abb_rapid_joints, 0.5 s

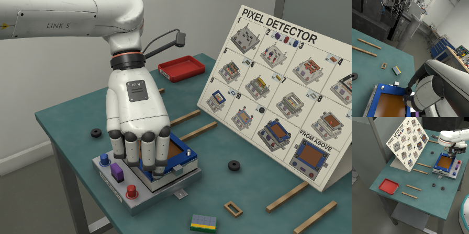R joints 0 2 106 -68 116 90, 457 -124 96, 0 0 -100, -58 -82 0, 14, tips 22 42 177, 22 92 178, 9 62 105, -14 57 94, -30 55 85. Torso joints 355. Base. Camera 68 -517 611, 61 52 -59, 64 -77 -2
MoveAbsJ [0.4,2.4,105.7,-68.3,116.0,89.9], vmax, fine, tool0;
g_MoveTo 13.6;
Set_thumb [21.7,41.6,176.9];
Set_index [21.7,91.5,178.4];
Set_middle [9.2,61.5,105.1];
Set_ring [-14.0,57.0,93.7];
Set_little [-30.4,55.2,84.7];
Set_torso [355.0];
Set_base [0.0,0.0,0.0];

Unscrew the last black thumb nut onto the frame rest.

g_MoveTo 0.0;
Set_thumb [22.1,53.8,174.3];
Set_index [23.6,77.1,175.4];
Set_middle [9.2,61.2,100.7];
Set_ring [-14.0,57.5,89.6];
Set_little [-29.3,56.2,81.1];
Set_base [0.1,0.0,0.0];
